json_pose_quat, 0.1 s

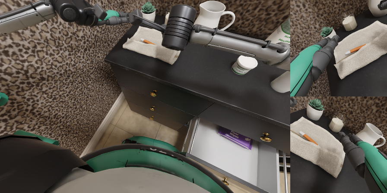R 495 34 940, 18 13 -97, 97 -17 16, 30, tips 55 104 75, 27 143 96, 4 153 102, -17 144 98, -40 123 85. L 534 233 939, 13 -20 -97, -95 25 -18, 30, tips 55 -104 75, 27 -144 97, 4 -154 102, -18 -145 97, -40 -121 88. Base. Head 14 55. Camera 132 17 1250, 42 14 -89, 24 -97 -4
{"right": {"position": [0.495, 0.034, 0.940], "rotation": [0.009, 0.755, 0.645, 0.115], "gripper": 0.030, "thumb": [0.055, 0.104, 0.075], "index": [0.027, 0.143, 0.096], "middle": [0.004, 0.153, 0.102], "ring": [-0.017, 0.144, 0.098], "little": [-0.040, 0.123, 0.085]}, "left": {"position": [0.534, 0.233, 0.939], "rotation": [0.009, 0.600, -0.791, 0.121], "gripper": 0.030, "thumb": [0.055, -0.104, 0.075], "index": [0.027, -0.144, 0.097], "middle": [0.004, -0.154, 0.102], "ring": [-0.018, -0.145, 0.097], "little": [-0.040, -0.121, 0.088]}, "base": [0.000, 0.000, 0.000], "head": [0.243, 0.961]}

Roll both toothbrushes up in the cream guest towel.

{"right": {"position": [0.496, 0.034, 0.940], "rotation": [0.009, 0.755, 0.645, 0.114], "ring": [-0.017, 0.145, 0.098], "little": [-0.040, 0.124, 0.085]}, "left": {"rotation": [0.011, 0.600, -0.791, 0.121], "index": [0.027, -0.143, 0.097], "middle": [0.004, -0.154, 0.101], "little": [-0.040, -0.122, 0.086]}, "head": [0.242, 0.959]}
